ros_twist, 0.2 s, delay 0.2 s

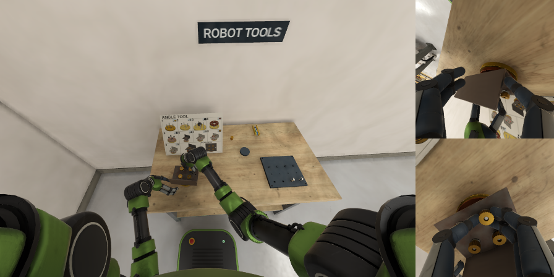R 503 116 68, -1 0 -100, -45 -89 0, 13, tips 0 -15 144, 12 18 146, -12 13 145. L 393 210 86, 17 -61 -77, 76 58 -29, 69, tips 0 44 145, 12 -42 146, -12 -42 146. Base. Head 0 52. Camera 107 2 887, 62 0 -78, 0 -100 0

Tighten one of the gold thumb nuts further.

right_twist: {linear: {x: 0.000, y: -0.005, z: 0.001}, angular: {x: 0.00, y: 0.00, z: 0.00}}
right_gripper: {position: 0.014}
right_thumb: {thumb_x: 0.000, thumb_y: -0.086, thumb_z: 0.035}
right_index: {index_x: 0.000, index_y: 0.081, index_z: 0.030}
right_middle: {middle_x: 0.000, middle_y: 0.066, middle_z: 0.025}
left_twist: {linear: {x: 0.000, y: 0.000, z: 0.000}, angular: {x: 0.00, y: 0.00, z: 0.00}}
left_gripper: {position: 0.069}
left_thumb: {thumb_x: 0.000, thumb_y: 0.000, thumb_z: 0.000}
left_index: {index_x: 0.000, index_y: 0.000, index_z: 0.000}
left_middle: {middle_x: 0.000, middle_y: 0.000, middle_z: 0.000}
cmd_vel: {linear: {x: 0.000, y: 0.000}, angular: {z: 0.00}}
head: {pan: 0.00, tilt: 0.00}
